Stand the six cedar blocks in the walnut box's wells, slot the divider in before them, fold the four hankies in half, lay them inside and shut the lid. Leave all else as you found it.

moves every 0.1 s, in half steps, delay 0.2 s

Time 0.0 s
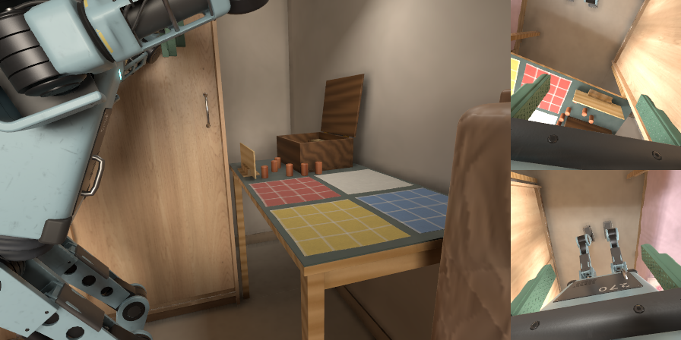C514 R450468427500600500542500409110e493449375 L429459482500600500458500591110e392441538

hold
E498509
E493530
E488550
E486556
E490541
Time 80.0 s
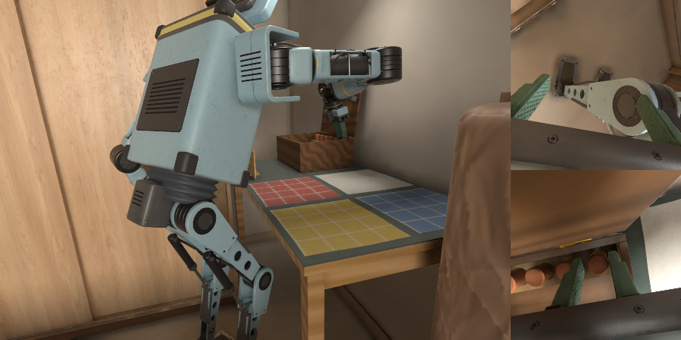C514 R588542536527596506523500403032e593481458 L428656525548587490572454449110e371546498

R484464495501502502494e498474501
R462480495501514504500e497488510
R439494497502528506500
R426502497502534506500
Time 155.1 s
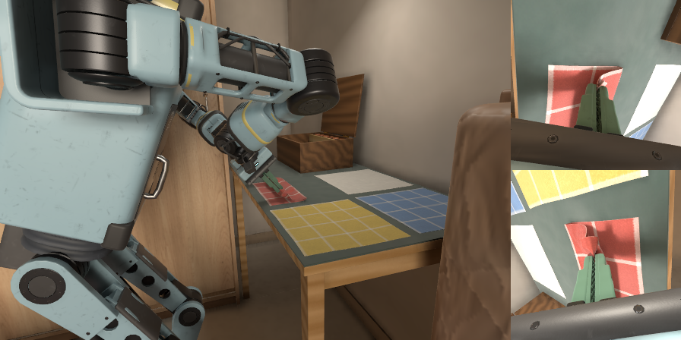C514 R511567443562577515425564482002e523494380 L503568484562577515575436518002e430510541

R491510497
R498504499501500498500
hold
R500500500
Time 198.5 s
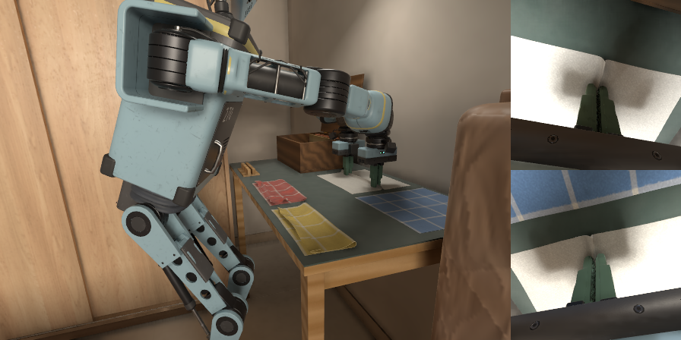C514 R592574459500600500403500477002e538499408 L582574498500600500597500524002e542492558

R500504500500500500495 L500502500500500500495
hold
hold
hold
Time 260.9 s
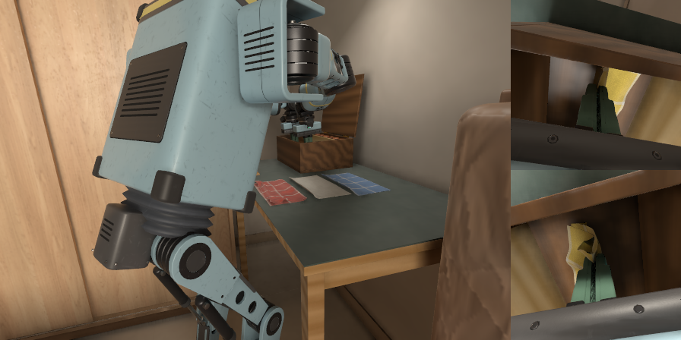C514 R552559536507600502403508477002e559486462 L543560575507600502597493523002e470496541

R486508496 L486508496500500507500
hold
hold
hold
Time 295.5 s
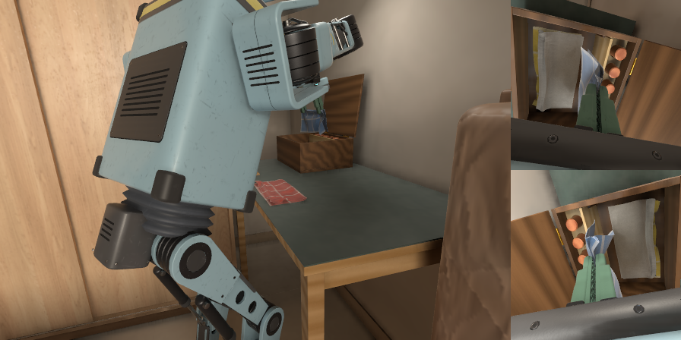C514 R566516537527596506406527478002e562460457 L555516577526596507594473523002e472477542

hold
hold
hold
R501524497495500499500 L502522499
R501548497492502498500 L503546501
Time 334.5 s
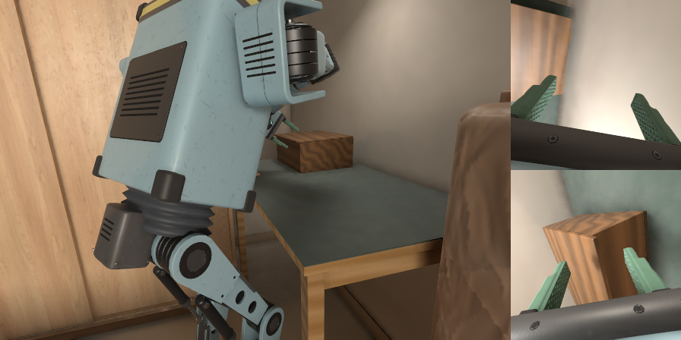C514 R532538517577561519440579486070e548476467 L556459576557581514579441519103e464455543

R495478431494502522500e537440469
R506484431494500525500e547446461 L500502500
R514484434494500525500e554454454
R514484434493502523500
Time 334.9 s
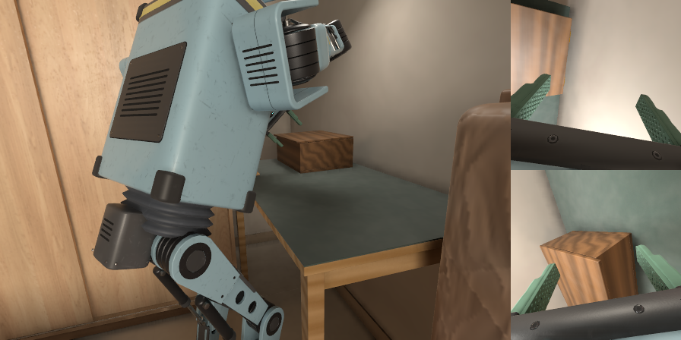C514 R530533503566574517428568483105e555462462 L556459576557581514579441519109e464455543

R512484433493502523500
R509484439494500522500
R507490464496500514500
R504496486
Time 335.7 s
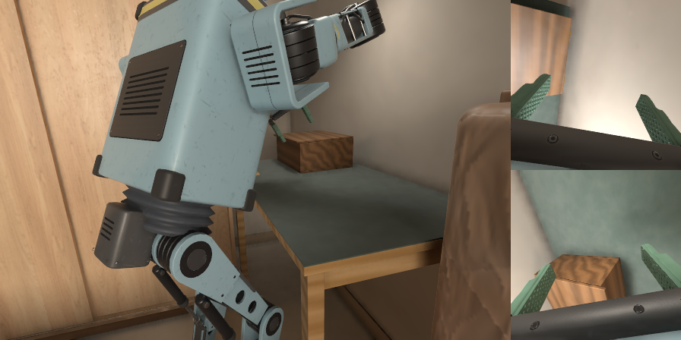C514 R533529486548587512416550480110e572455447 L556459575557581514579441519109e463455543

B479509500
B465515500
B454520499
B449523499
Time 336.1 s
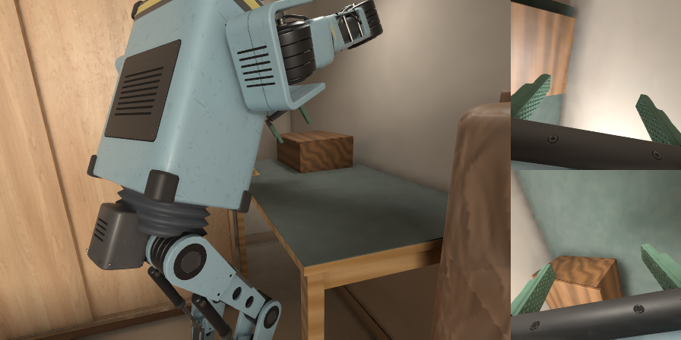C514 R529529483548587512415549479110e568455445 L552460573557581514579442519109e460455541

B449522499
B455519500
B465515500
B478510500
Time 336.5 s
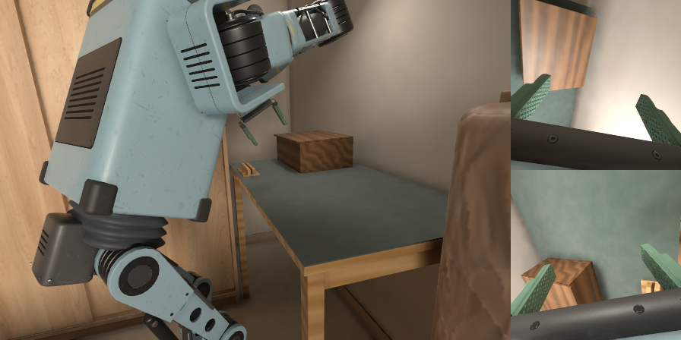C514 R506528473549587512416550480110e548455436 L529459563557581514579441518109e440455531

hold
hold
R506504503
hold
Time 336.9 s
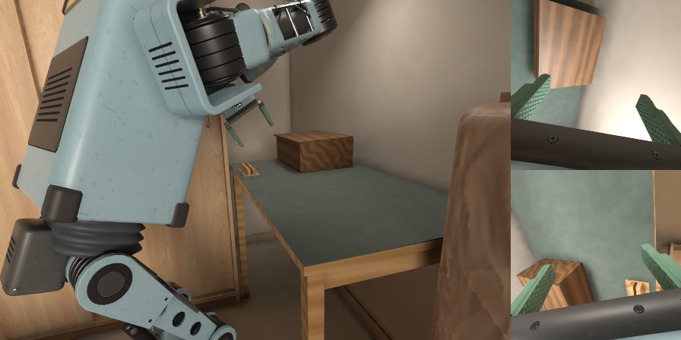C514 R498528469549586512416550480110e537455431 L520459559557581514579441518109e429455527

hold
hold
hold
hold
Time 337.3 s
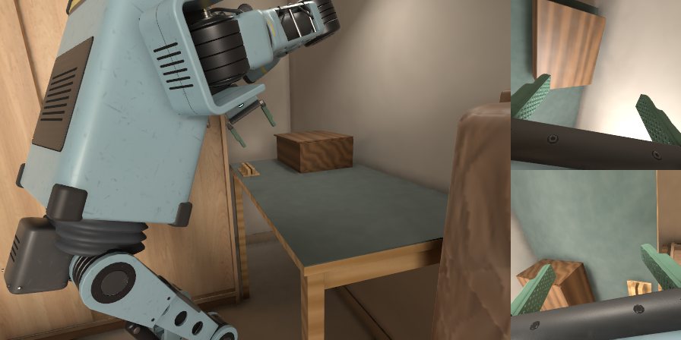C514 R499528470549587512416550480110e538455431 L522459559557581514579441518109e430455527

hold
hold
hold
hold
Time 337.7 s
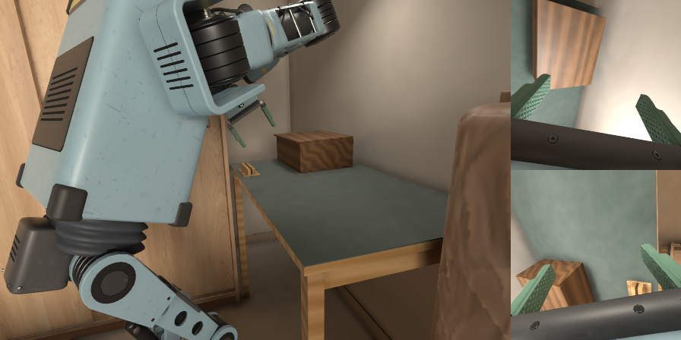C514 R499529470548587512416550480110e537455431 L522459559557581514579441518109e429455527

hold
hold
hold
hold
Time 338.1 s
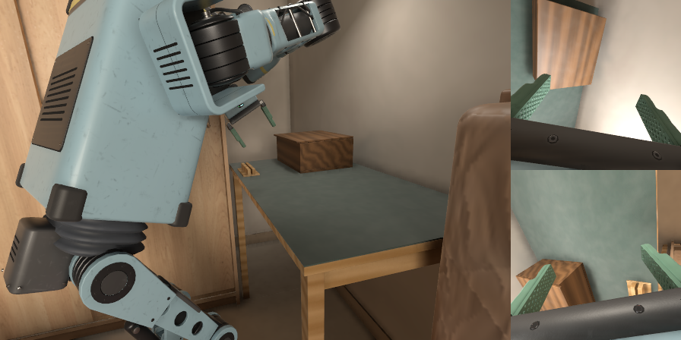C514 R499529470548587512416550480110e537455431 L522459559557581514579441518109e429455527

hold
hold
hold
hold
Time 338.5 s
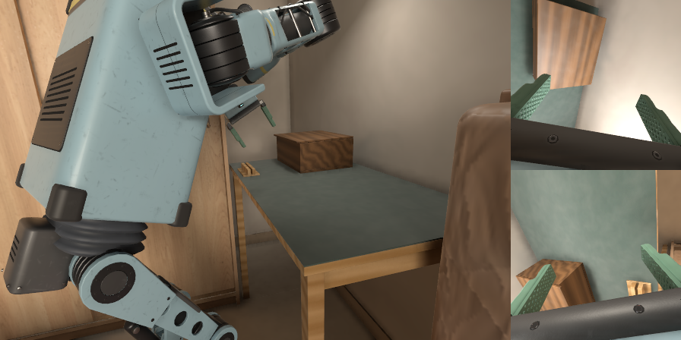C514 R499529470549587512416550480110e537455431 L522459559557581514579441518109e429455527

done
